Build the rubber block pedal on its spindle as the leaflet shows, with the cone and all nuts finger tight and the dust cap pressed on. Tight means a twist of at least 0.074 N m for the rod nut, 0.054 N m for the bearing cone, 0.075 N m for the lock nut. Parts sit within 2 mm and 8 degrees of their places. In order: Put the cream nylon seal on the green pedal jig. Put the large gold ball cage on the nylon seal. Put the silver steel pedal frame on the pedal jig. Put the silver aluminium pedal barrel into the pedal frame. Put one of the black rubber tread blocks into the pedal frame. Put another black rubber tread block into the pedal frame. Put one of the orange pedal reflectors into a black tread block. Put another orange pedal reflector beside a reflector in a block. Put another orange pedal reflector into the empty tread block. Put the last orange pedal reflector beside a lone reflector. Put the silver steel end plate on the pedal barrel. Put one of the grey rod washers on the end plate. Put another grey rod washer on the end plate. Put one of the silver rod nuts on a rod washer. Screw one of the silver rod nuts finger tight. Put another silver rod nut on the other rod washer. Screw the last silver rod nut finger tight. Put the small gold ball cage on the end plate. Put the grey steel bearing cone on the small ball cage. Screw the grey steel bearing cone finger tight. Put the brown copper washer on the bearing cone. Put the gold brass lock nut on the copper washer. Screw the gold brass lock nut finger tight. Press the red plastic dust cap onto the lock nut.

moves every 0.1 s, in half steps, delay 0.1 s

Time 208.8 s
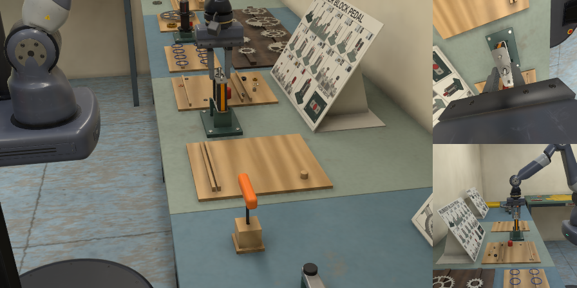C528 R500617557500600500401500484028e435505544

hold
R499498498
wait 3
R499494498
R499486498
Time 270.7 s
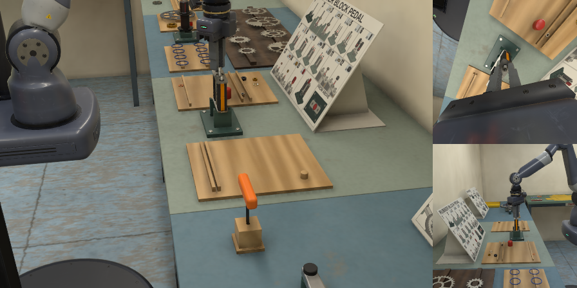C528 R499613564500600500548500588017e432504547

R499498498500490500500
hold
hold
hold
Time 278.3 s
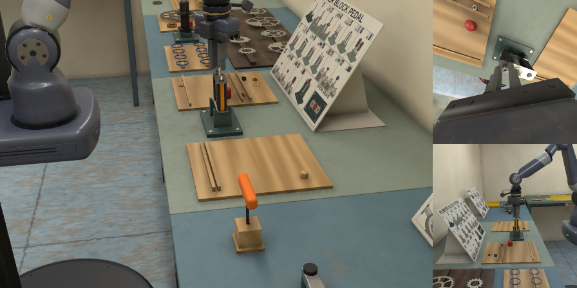C528 R499613565500600500578500437017e433505547

R500498500500396500500
R499498498500394500500
R497498499499396498500
R497500499499394498500
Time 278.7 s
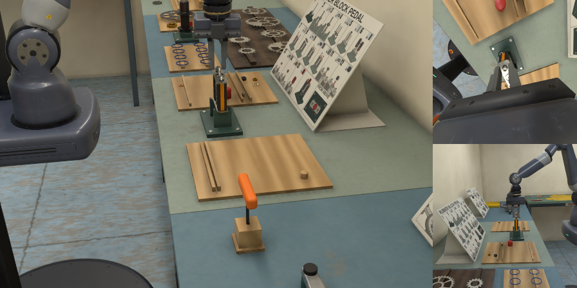C528 R499613565500600500600500503017e433505547

R499500498500394500500
R499500498500398500500
R499498498500416500500
R499498498500440500500
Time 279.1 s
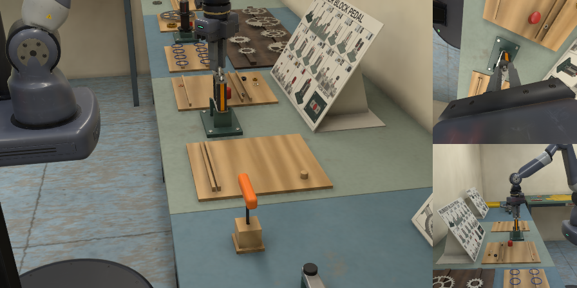C528 R499613565500600500560500580017e433505547

R499498498500468500500
hold
hold
hold
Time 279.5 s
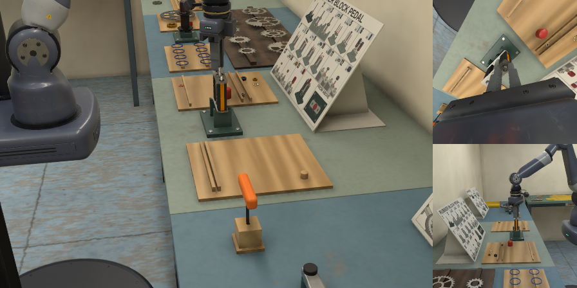C528 R499613565500600500535500594017e433504547

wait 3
R500500500
hold
R499500498
hold
hold
R499500498500500500496
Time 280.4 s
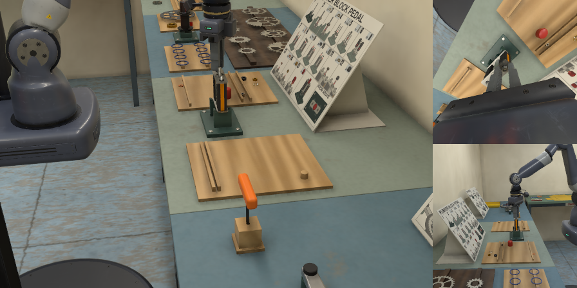C528 R499613565500600500536500593017e433505547

hold
R499500498500500500496
hold
R499498498500500500497
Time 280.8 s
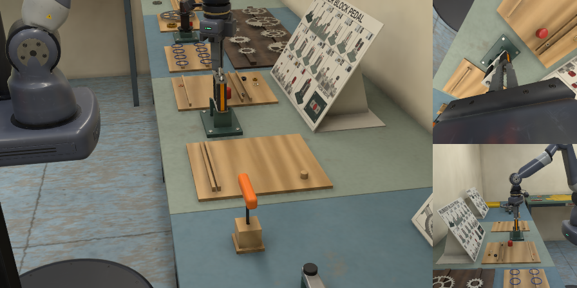C528 R499613565500600499536500593009e433505547

hold
hold
hold
R499498498500504500500
R499498498500520500500
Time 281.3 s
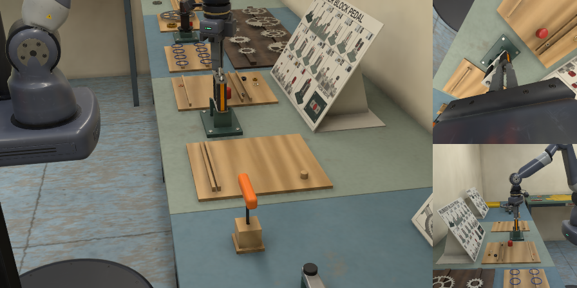C528 R499613565500600499536500593009e433505547

R499498498500542500500
R499498498500568500500
R499498498500590500500
R499498498500598500500
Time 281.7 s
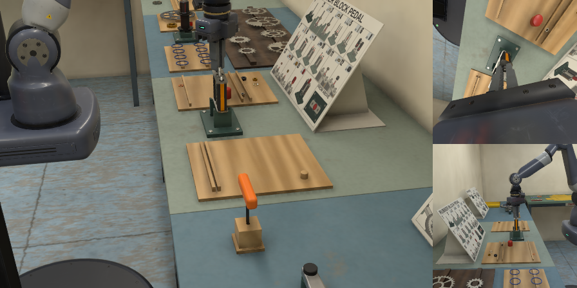C528 R499613565500600500569500572009e433505547

R499498498500598500500
R499500498500598500500
R499500498500598500500
R499500498500598500500
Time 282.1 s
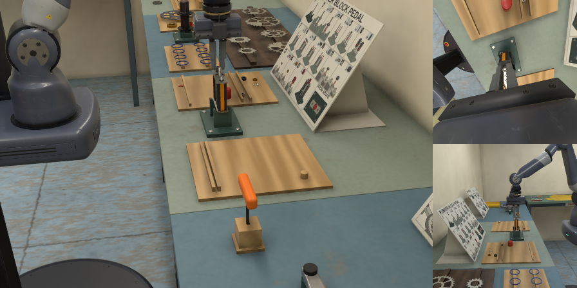C528 R499613565500600500600500506009e433505547

R498498497500598500500
R498498497500598500500
R499498498500598500500
R497498499500596500500
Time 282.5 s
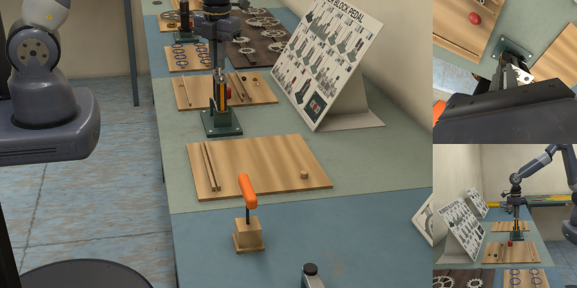C528 R499613565500600500577500436009e433505547

R497498499500596500500
R497498499500578500500
R497496499500556500500
R497496499500528500500
